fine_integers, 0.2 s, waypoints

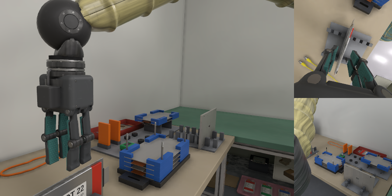R 831 307 975, 0 -1 -100, -99 17 0, 40. Base. Camera 596 612 1130, 27 -96 -13, -96 -27 3
83131,30683,97487,20249,-23941,121,3964,0,0,0

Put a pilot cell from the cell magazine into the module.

82971,31491,97457,19952,-24249,3,3966,4,1,4
